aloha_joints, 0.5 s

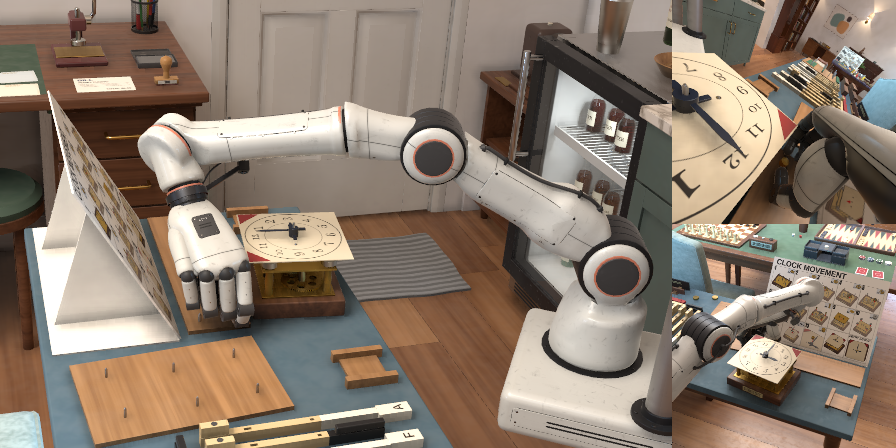R joints -16 54 46 -15 131 -164, 619 266 6, -12 -3 -99, -70 72 6, 12, tips 24 43 154, 25 91 157, 9 62 105, -14 57 94, -30 55 85. Torso joints 345. Base. Camera 71 1614 913, 25 -86 -45, -95 -31 7
[-0.271, 0.949, 0.797, -0.263, 2.294, -2.855, 0.09, 0.024, 0.043, 0.154, 0.025, 0.091, 0.157, 0.009, 0.062, 0.105, -0.014, 0.057, 0.094, -0.030, 0.055, 0.085, 0.345, 0.000, 0.000, 0.000]

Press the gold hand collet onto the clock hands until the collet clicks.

[-0.271, 0.954, 0.794, -0.262, 2.295, -2.855, 0.01, 0.024, 0.048, 0.155, 0.026, 0.080, 0.157, 0.009, 0.062, 0.105, -0.014, 0.058, 0.093, -0.030, 0.055, 0.084, 0.345, 0.000, 0.000, 0.000]
